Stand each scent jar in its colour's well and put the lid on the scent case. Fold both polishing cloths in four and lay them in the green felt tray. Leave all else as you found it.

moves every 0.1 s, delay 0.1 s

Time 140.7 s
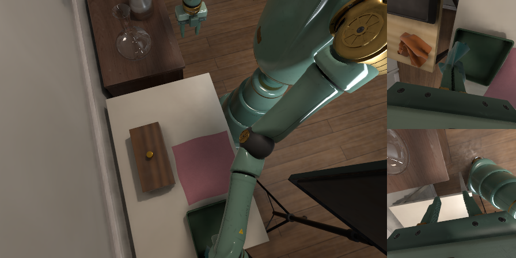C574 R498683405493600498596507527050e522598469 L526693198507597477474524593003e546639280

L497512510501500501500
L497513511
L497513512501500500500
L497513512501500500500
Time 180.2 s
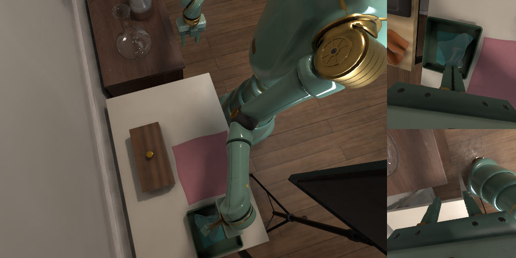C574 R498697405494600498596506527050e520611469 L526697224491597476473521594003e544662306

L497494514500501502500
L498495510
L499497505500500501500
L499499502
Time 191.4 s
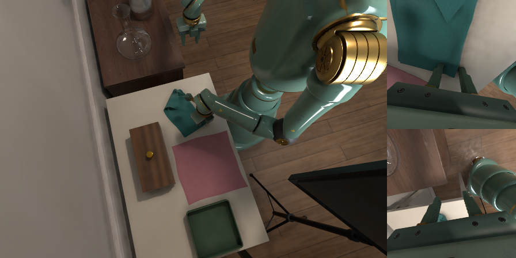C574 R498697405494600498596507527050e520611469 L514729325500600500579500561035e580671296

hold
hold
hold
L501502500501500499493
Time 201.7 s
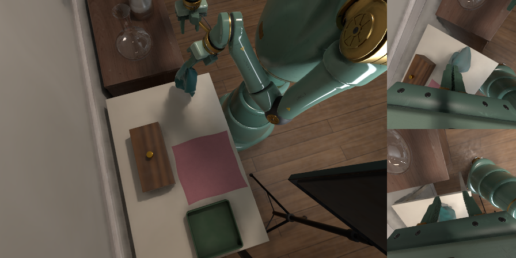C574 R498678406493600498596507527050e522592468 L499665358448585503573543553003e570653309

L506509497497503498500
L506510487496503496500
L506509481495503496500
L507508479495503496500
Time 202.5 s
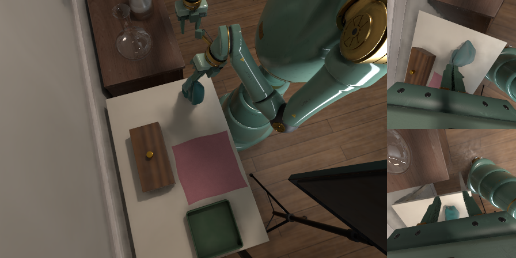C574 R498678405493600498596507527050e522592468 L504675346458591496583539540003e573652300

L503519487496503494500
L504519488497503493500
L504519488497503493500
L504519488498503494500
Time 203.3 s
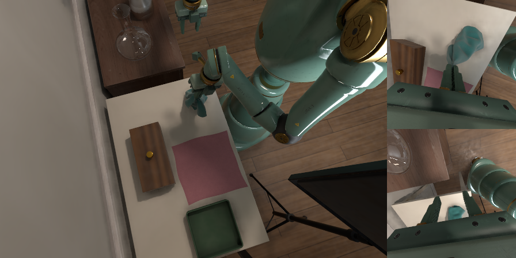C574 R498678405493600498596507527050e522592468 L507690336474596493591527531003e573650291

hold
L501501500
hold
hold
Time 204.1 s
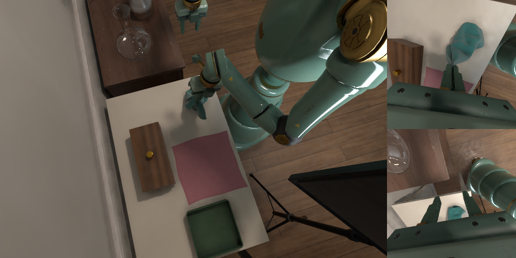C574 R498678405493600498596507527050e522592468 L507691336475597493592526530003e573650291

hold
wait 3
R499502498497500499500 L499495502499504501500
R497505495494500498500 L497489505498508502500
R496507493491500498500 L496484507497512503500
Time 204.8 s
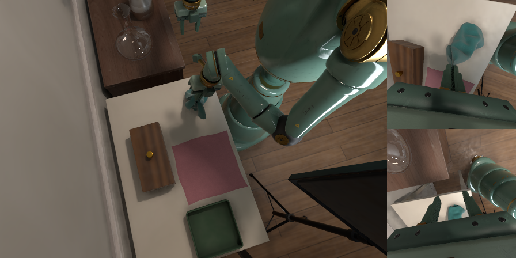C574 R497679404494600494596507527050e523593469 L506689337473596493593528524003e572650291

R495509491489500498500 L495481509497515504500
R494510490489501498500 L495479510497516504500
R494510490488501497500 L495479510496516504500
R494510490488500497500 L495480510496516504500
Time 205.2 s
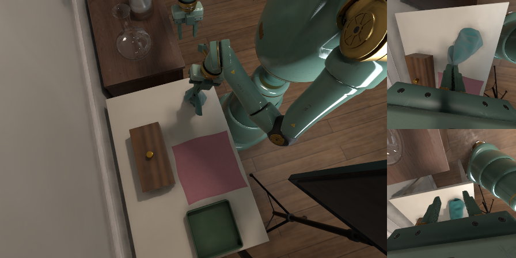C574 R495684400498597478597507525050e526599471 L504680341466594495594534500003e568649290

R494510491488500498500 L495481509496516504500
R494510491488500498500 L495483508496516503500
R495510490488501497500 L496485506495516503500
R495510490488501497500 L497486505494516502500
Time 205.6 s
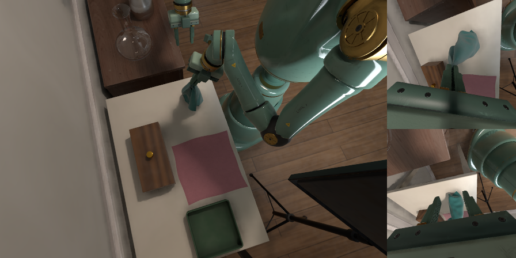C574 R492688396502592461597507524050e529606471 L502673344460592498589538475003e563647289

R494510490488500498500 L496487503494516502500
R494510490488500498500 L497488504494516502500
R495510490489500498500 L497488504494515502500
R495510490489501498500 L497487504495515502500
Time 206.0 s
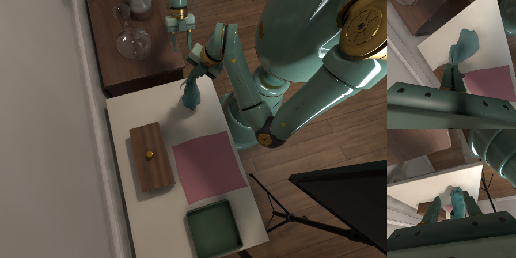C574 R490693391506584445597508522050e531614468 L501667346457590499579537451003e557644288

R495510490488501497500 L497487504495516502500
R495509491490500497500 L497489504495514502500
R495508493491500498500 L497491503495512502500
R497506494493500499500 L498492503496510501500
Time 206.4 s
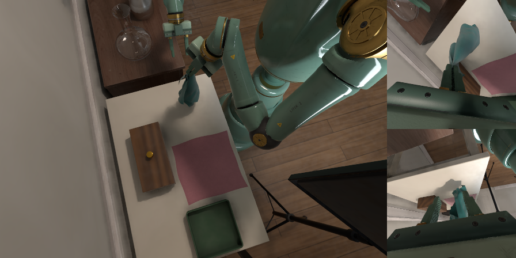C574 R487697388509574433598507521050e533621462 L499663347455589502565535433003e553642286

R498504496495501500500 L499494502498507501500
R499502498497501500500 L500497501499504501500
hold
hold
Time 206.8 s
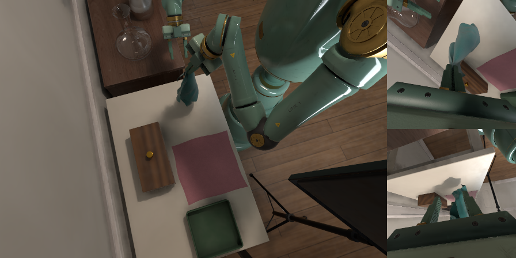C574 R487698386509570429598507520050e534624460 L499661348454589503560534428003e551641285

hold
hold
hold
hold
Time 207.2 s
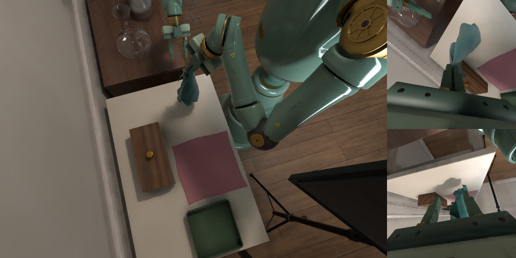C574 R487698386509570429598507520050e534624460 L499661348454589503560534428003e552641285

hold
hold
hold
hold
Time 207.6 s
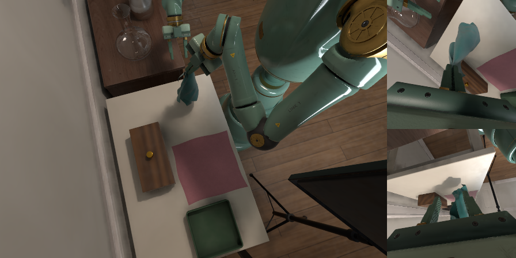C574 R487698386509570429598507520050e534624460 L499661348454589503560534428003e552641285

hold
hold
hold
hold
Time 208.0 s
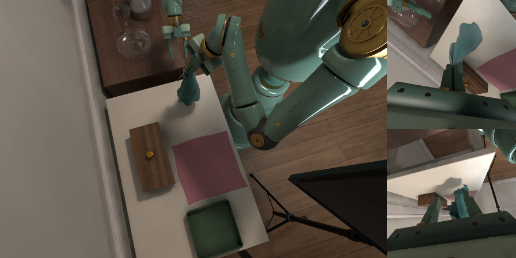C574 R487698386509570429598507520050e534624460 L499661348454589503560534428003e552641285

hold
hold
hold
hold
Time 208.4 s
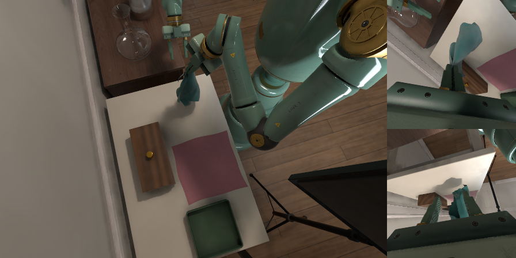C574 R487698386509570429598507520050e534624460 L499661348454589503560534428003e552641285

hold
R500495495497500499500
R500490490494499498500
R500487485491499497500
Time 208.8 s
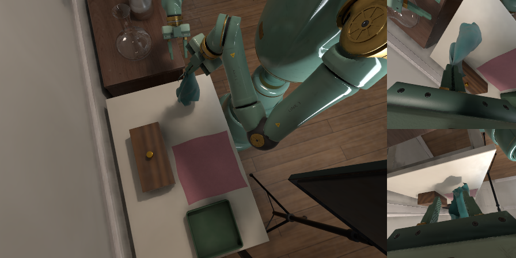C574 R487696384510567426598507520050e534624459 L499661348454589503560534428003e552641285

R500484482489499496500
R501482480488499496500
R500481480487500496500
R500481479487499496500
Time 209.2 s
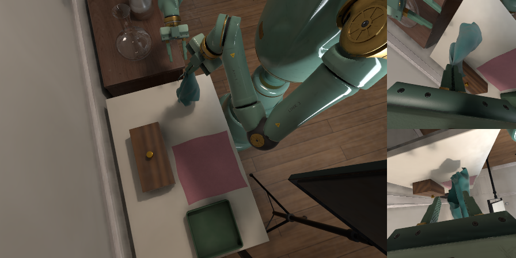C574 R487688376515552416598504520050e534626455 L499661348454589503560534428003e552641285

R500482480488499496500
R500484482489500496500
R501486484490500497500
R500488488492499498500
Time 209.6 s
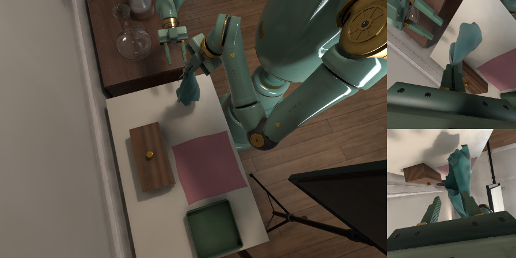C574 R486681368518536408598502520050e533628448 L499661348454589503560534428003e552641285

R500492491494499498500
R500495495497500499500
hold
hold
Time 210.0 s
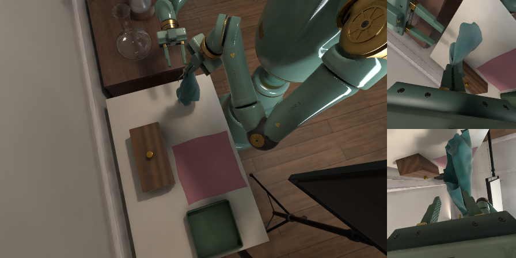C574 R486679365519530407598502521050e533628446 L499661348454589503560534428003e552641285

hold
hold
hold
hold
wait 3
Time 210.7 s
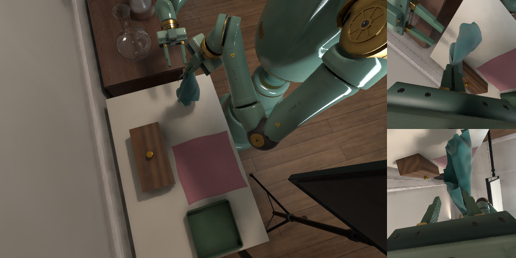C574 R487679366519531407598502521050e533628446 L499661348454589503560534428003e552641285

hold
hold
hold
hold
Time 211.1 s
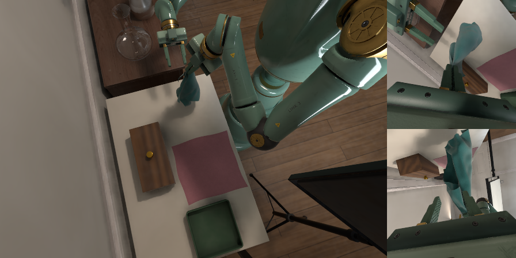C574 R486679366519531407598502521050e533628446 L499661348454589503560534428003e552641285

hold
hold
hold
R503500491
R507501481
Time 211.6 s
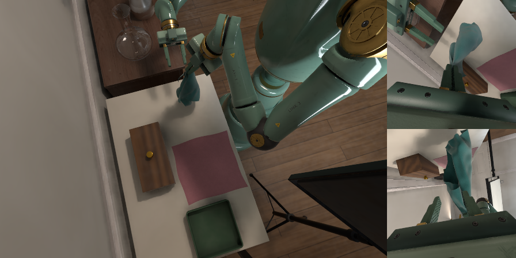C574 R486679365519531407598502521050e533628445 L499661348454589503560534428003e552641285

R508502475
R508502474
R507503476
R506502479500500500496
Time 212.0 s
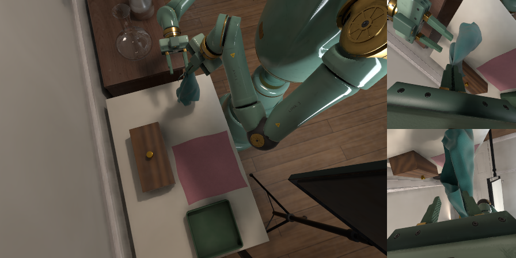C574 R490680355520530407598502521050e534630439 L499661348454589503560534428003e552641285

R505501484
R504501489
hold
hold
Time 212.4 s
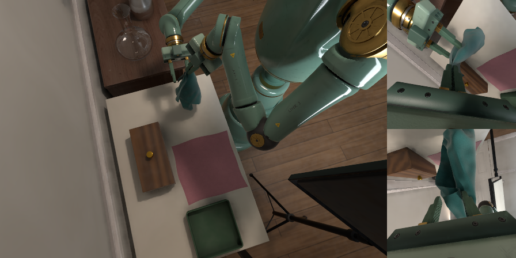C574 R492681348520531407598502521046e534630436 L499661348454589503560534428003e552641285

hold
R500499500500500500488
R500499499
hold
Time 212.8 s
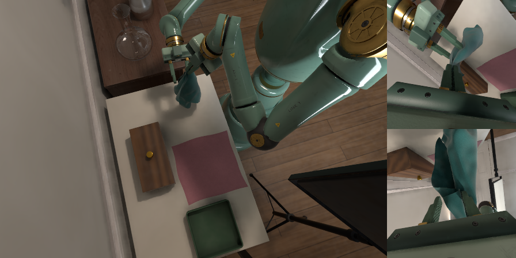C574 R492681348520531407598502521035e534630436 L499661348454589503560534428003e552641285

hold
R501500500500500500490
R501500500500500500490
R500500500500500500497
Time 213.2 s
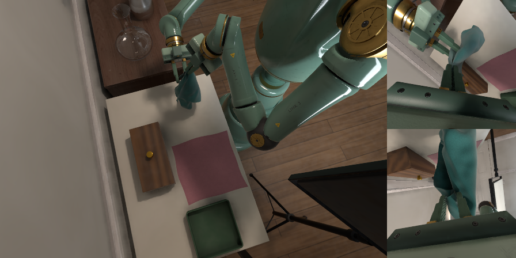C574 R492681348520531407598502521024e534630436 L499661348454589503560534428003e552641285

hold
hold
hold
R501499500500500500490
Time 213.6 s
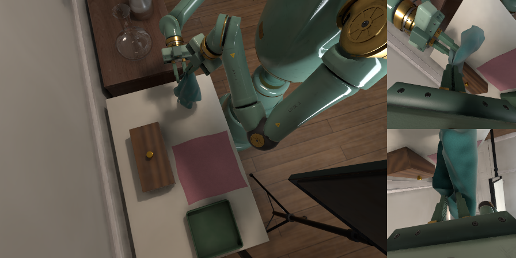C574 R492681348520531407598502521021e534630435 L499661348454589503560534428003e552641285

hold
R500500500500500500497
R500500500
R500499500500500500503
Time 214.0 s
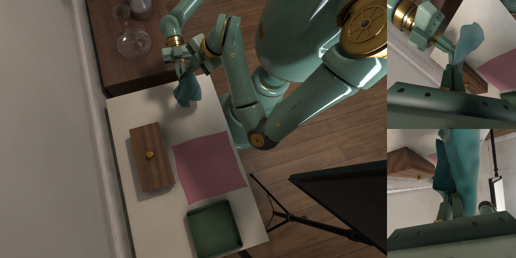C574 R492681348520531407598502521007e534630435 L499661348454589503560534428003e552641285

R501500500500500500495
R501500500500500500495
hold
hold
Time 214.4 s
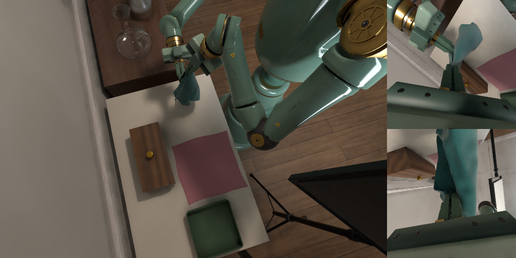C574 R492681348520531407598502521003e534630435 L499661348454589503560534428003e552641285

hold
hold
hold
hold
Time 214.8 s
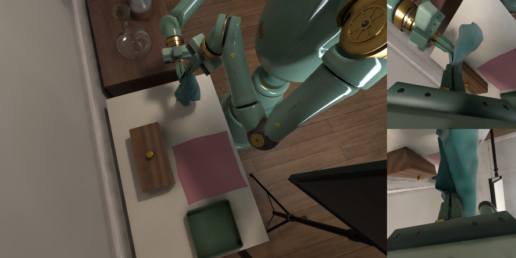C574 R492681348520531407598502521003e534630435 L499661348454589503560534428003e552641285

hold
hold
hold
hold
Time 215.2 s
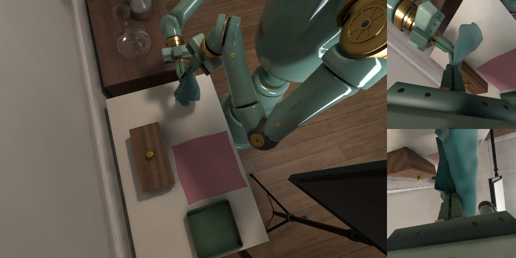C574 R492681348520531407598502521003e534630435 L499661348454589503560534428003e552641285

hold
hold
hold
hold
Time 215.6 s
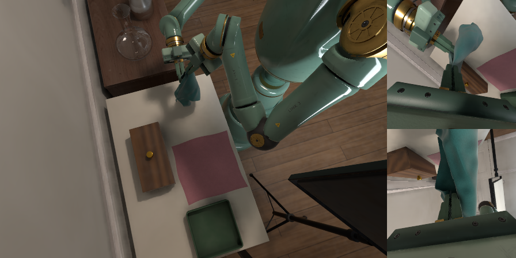C574 R492681348520531407598502521003e534630435 L499661348454589503560534428003e552641285

hold
hold
hold
hold
hold
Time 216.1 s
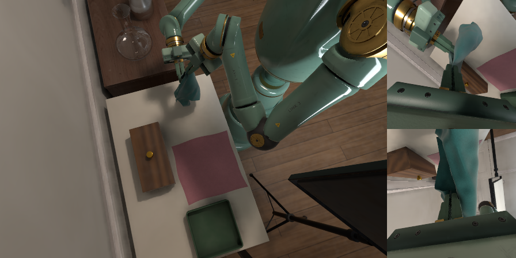C574 R492681348520531407598502521003e534630435 L499661348454589503560534428003e552641285

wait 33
R499497507501500501500
R498493513502500501500
R497490520503500501500
R496488523504500501500
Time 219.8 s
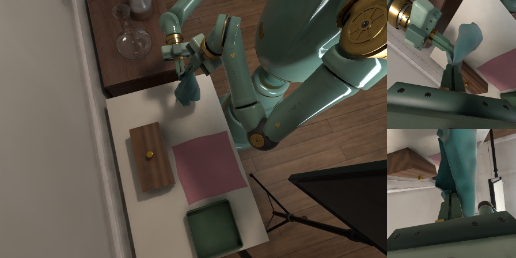C574 R491679352519533408598502521003e534629442 L499661348454589503560534428003e552641285

R496484522504500501500
R498481519505500501500
R498478517505500501500
R498476515504500501500
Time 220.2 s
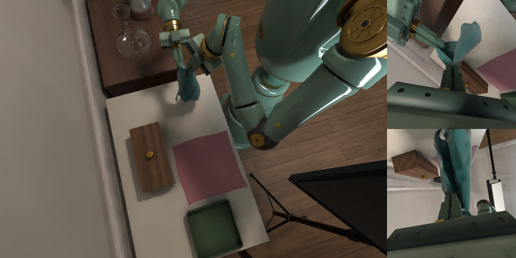C574 R490672361518540410598502521003e532624455 L499661348454589503560534428003e552641285

R499476512504500501500 L501499499499500500490
R499479510504500501500
R499483509503500501500
R498486508502500501500 L501500498499499500515
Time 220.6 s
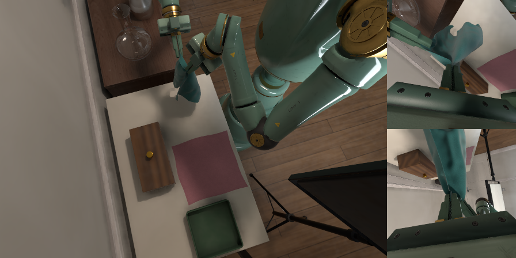C574 R490663365517545413598503521003e531618462 L499661348453588504560535428003e551641286

R498487505 L501501498499499499510
R498487504 L501501498499500499521
R501486501 L501498498
R501484500 L503496497500500500511
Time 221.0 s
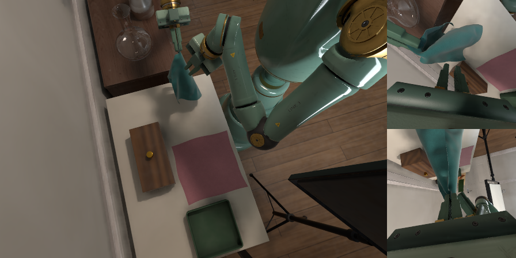C574 R489657367517547413598503521003e530615465 L499661348454589503560534428030e552641285

R501484499 L504498494499500500500
R502485499 L504500492497500501504
R502482499 L504502490496500501500
R502479499501500500500 L505503487495500501505
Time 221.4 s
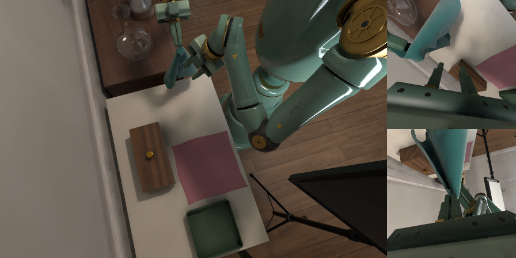C574 R490650367517547413598503521003e529612467 L500660345453588501560532427036e553640283

R502477498 L506503486494499502500
R502476498 L507503486494499502504
R503476498501499500500 L506503486495500501500
R503477499 L506503486495500501503
